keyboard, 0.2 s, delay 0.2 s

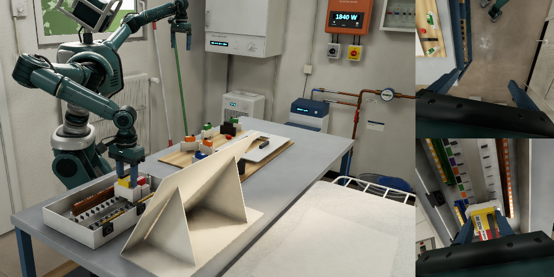R -234 545 1099, 0 100 0, -84 0 54, 45. L -133 232 2042, 0 100 0, -70 0 72, 110. Base. Camera 624, 1 34 94, 100 -4 0

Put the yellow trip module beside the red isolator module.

R> d1 w1 x12
